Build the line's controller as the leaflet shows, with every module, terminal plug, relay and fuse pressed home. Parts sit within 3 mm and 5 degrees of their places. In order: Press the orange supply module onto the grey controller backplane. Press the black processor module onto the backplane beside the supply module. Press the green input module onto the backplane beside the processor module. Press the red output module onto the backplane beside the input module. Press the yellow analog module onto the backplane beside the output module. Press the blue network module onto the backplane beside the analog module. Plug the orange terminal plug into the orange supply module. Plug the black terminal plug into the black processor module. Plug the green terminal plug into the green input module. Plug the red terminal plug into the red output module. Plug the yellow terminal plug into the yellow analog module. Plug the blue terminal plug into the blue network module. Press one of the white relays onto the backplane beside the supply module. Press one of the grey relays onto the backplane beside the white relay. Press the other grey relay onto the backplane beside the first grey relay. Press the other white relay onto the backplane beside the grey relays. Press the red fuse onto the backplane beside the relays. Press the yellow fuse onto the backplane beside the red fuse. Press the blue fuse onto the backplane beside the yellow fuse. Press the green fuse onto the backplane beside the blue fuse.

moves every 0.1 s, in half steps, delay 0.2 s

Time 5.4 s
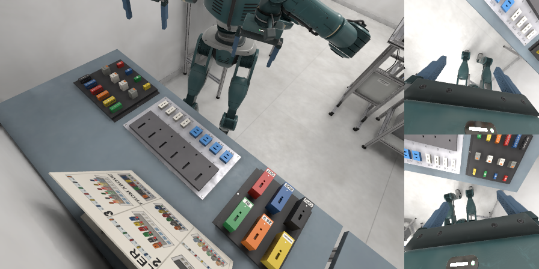C557 R469596418500600500405500531110e431574474 L556606397499600501405499531110e625580397

hold
B502502498
B507506493
B515511486
B522516478
B529522471
B535526466
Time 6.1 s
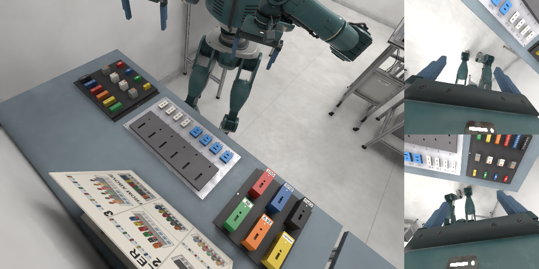C557 R468596416500600499406500534110e431574473 L555606393499600501406499534110e624580392

B540530462
B544532458
B546534455
B547534454
B548534453
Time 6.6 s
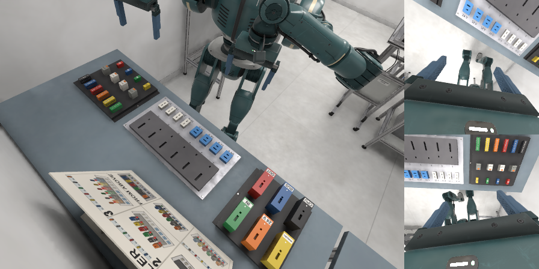C557 R465596405500600500412500547110e435574466 L547606369499600501411499546110e616580362

B547534454
B545533456
B541530460
B536526465
B530522471
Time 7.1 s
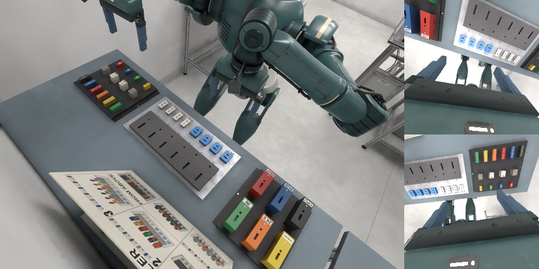C557 R458596392500600500421500561110e440574458 L533606343500600501420499561110e600580324

B524518477
B517513483
B509507490
hold
hold
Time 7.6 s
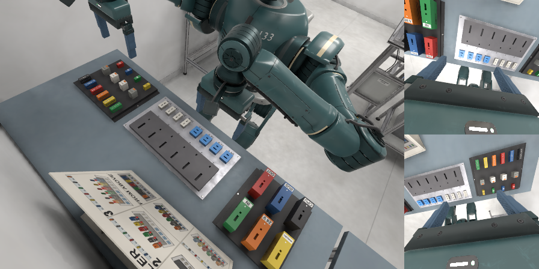C557 R453596385500600500426500568110e441574452 L524606330500600502426499567110e587580303

hold
hold
hold
hold
L505502494
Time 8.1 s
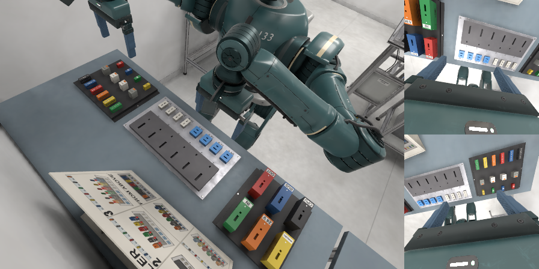C557 R453596386500600500426500568110e441574452 L524606331500600501426499568110e587580302

L509506487500500500493e518492499
L516508476e533486498
L521510466500500500485e543484497
L528516456e554484498
L533520446500500500475e563482499
L541522437e568484504
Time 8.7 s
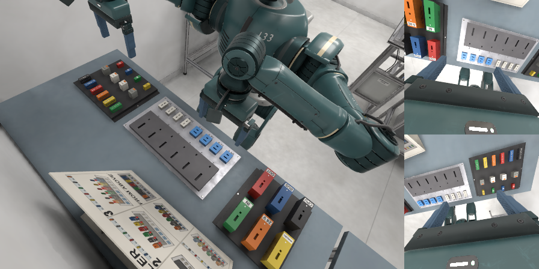C557 R453596386500600500426500568110e441574452 L527608326500600501426499568110e593578301

L545522430500500500473
L547524429
L547526427500500500481e555518502
L547526427
L545526428500500500490
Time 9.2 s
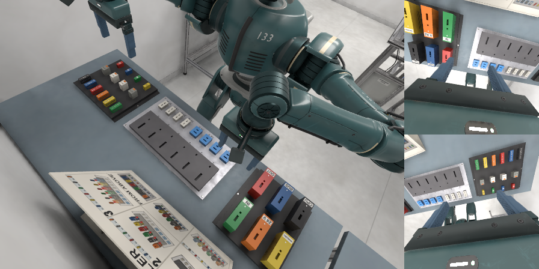C557 R453596386500600500426500568110e441574452 L538614309500600502426498568075e610578302

L547530427
L545534430
L546540431
L543544436
L538554440
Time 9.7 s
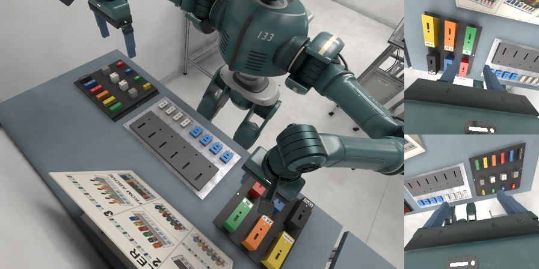C557 R453596386500600500426500568110e441574452 L550621290499600502427498568056e622583303

L532562448
L525564459
L516560472
L508550485
L506542492e503504501
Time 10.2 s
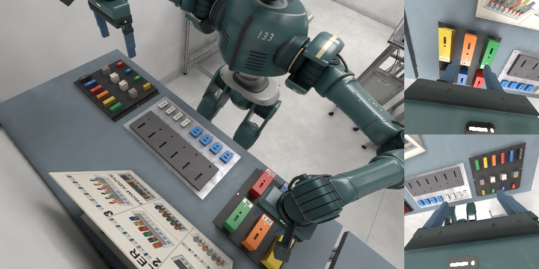C557 R453596386500600500426500568110e441574452 L559636275500600502426498568056e627589304

L503530497
L500518500
hold
L500502500
hold
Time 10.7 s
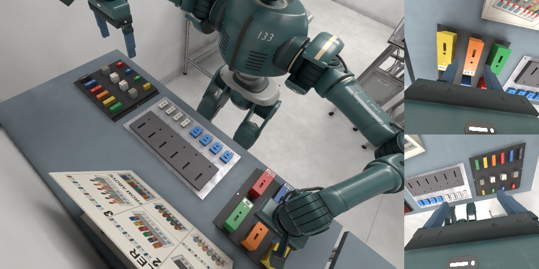C557 R453596386500600500426500568110e441574452 L561646273499600502426498568056e628591305

hold
L500508500500500500503
L500518500500500500494
L500530500
L500538500498500501489
L500542500
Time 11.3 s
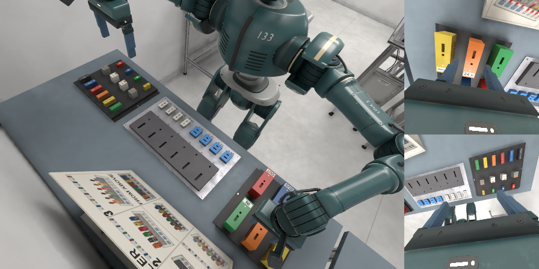C557 R453596386500600500426500568110e441574452 L561649273500600502426498568054e628591304

L498540501
L498530501
L500518500
L500508500
L500502500500500500503
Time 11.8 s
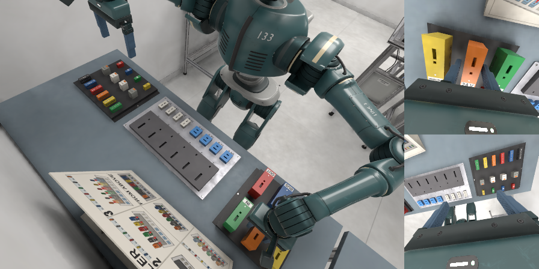C557 R453596386500600500426500568110e441574452 L560658273499600501426499568047e628594304

hold
L500500500500500500460
L500500500500500500460
L500500500500500500460
L500500500500500500463
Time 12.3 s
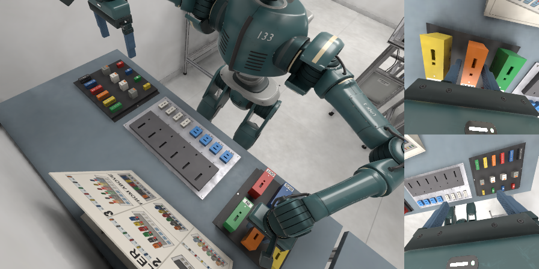C557 R453596386500600500426500568110e441574452 L560659273499600501426499568042e628594304

hold
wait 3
L501494502
L501488502
L500474500
L499462498
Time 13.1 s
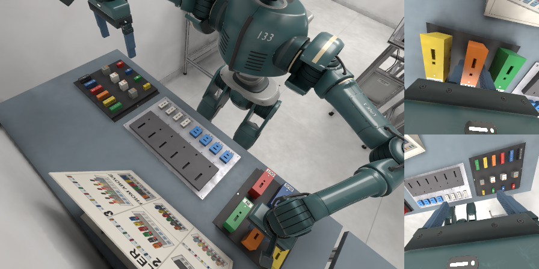C557 R453596386500600500426500568110e441574452 L560658273499600501426499568034e628594304

L499448498
L498436501
L490428509
L481428520
L464448540
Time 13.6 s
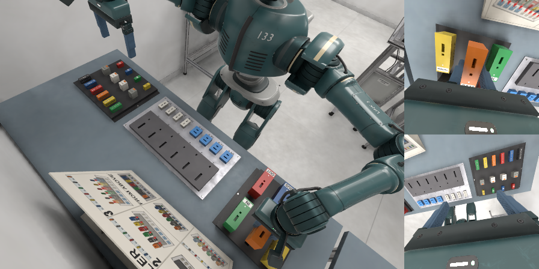C557 R453596386500600500426500568110e441574452 L560646273499600501426499568034e628592305

L451474557e472484492
L444496563
L442502564
L449504560
L456504553
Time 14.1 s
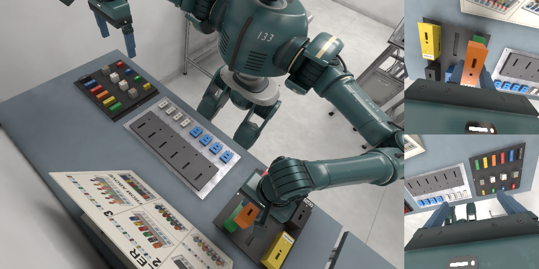C557 R453596386500600500426500568110e441574452 L549637286500600501426499568034e623588303

L465502542
L472502532
L481500520
L490500514
hold
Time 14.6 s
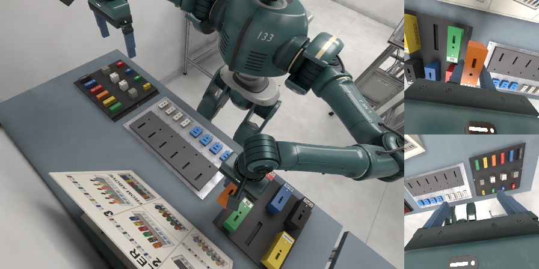C557 R453596386500600500426500568110e441574452 L539638297500600501426499568034e614588301

L499500503
hold
hold
L495500506
L489500512
L483500520
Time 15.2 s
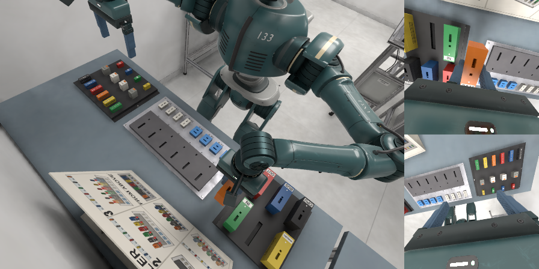C557 R453596386500600500426500568110e441574452 L538638299499600501426499568034e613588301

L477502528
L471504536e468492497
L465506542
L464504545
L464508545
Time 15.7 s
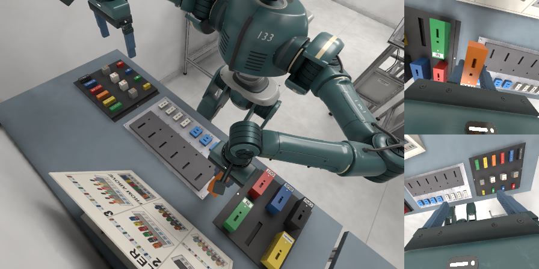C557 R453596386500600500426500568110e441574452 L532639306499600501426499568034e608587300

L465514542
L466522540
L475536533
L482546522
L491544511
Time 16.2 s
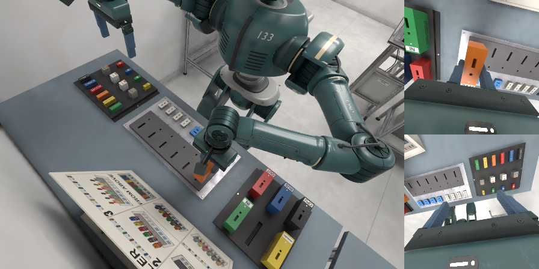C557 R453596386500600500426500568110e441574452 L523643317499600501426499568034e597588300

L495536504
L500524500
L500514500
L502506499
hold
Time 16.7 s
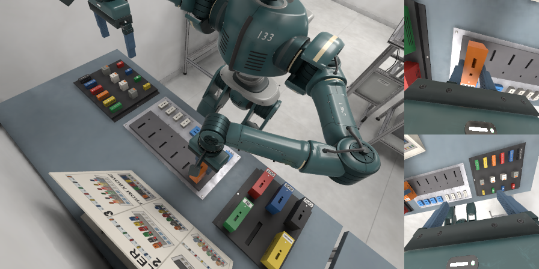C557 R453596386500600500426500568110e441574452 L521653319499600501426499568034e593592300

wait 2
L500502500
L500506500
L500508500
L500508500
L500506500
